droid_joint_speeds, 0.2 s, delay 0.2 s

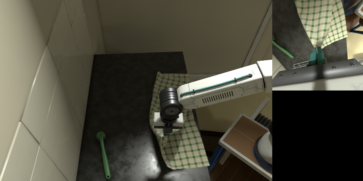R joints 46 12 102 -1 67 -86, 610 -418 213, -1 0 -100, -65 76 0, 3. Camera 1033 -153 1096, -44 -46 -77, -69 72 -3

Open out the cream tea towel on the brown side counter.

[0.00, 0.35, -0.46, 0.00, 0.12, -0.65, 1.00]
